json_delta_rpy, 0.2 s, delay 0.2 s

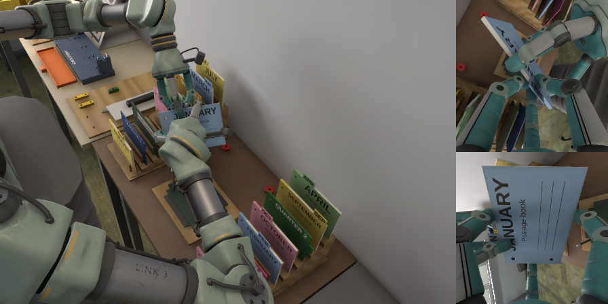R 478 44 228, 46 71 -53, -56 -24 -80, 119, tips 0 -65 147, 58 36 146, -60 36 146. L 479 78 260, -9 -56 -82, -50 -69 53, 2, tips 0 12 146, 4 -5 145, -7 -5 144. Base. Camera 137 -542 870, 43 53 -73, 81 -58 5

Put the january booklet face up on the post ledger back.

{"right": {"position": {"x": 0.2, "y": -0.9, "z": -1.6}, "grip": 0.73}, "left": {"position": {"x": -0.5, "y": -0.7, "z": -0.5}, "grip": 0.09, "thumb": {"thumb_x": 0.0, "thumb_y": 5.7, "thumb_z": -0.3}, "index": {"index_x": 6.7, "index_y": -3.4, "index_z": 0.2}, "middle": {"middle_x": -5.0, "middle_y": -2.4, "middle_z": 0.2}}}
